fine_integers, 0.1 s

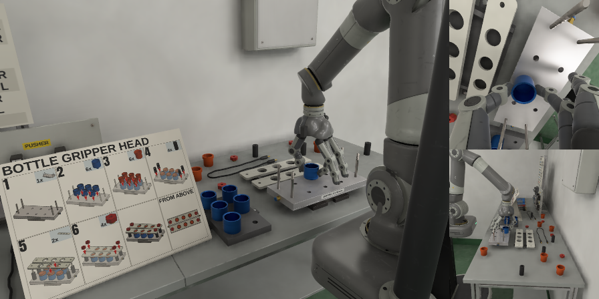R 414 -106 84, -2 -1 -100, -96 -29 3, 38, tips 0 -32 175, 30 95 176, 0 29 177, -30 94 176. Base. Camera -268 625 524, 80 -48 -36, -53 -85 -4
41381,-10642,8396,25085,-18526,-181,3798,0,-3228,17522,3034,9472,17650,0,2899,17736,-3034,9442,17642,0,0,0

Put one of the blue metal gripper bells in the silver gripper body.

41371,-10539,7689,25090,-18530,-184,2307,0,-326,16411,3034,9548,17586,0,-1487,15569,-3034,9453,17633,1,0,-1
